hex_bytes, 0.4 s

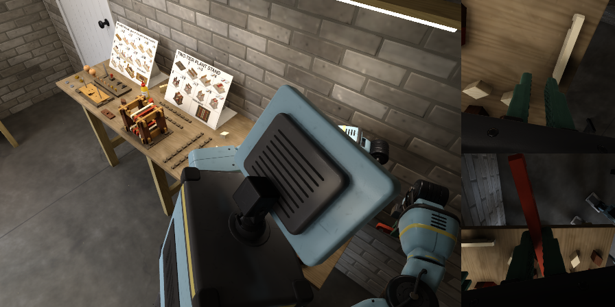R 533 859 443, -1 100 0, -48 0 -88, 11. L 522 962 693, 0 100 0, 79 0 -62, 17. Base. Camera 1076, 0 74 67, 100 0 0

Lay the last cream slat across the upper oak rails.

800800800800800800FF5800800800800800800D7C871785779
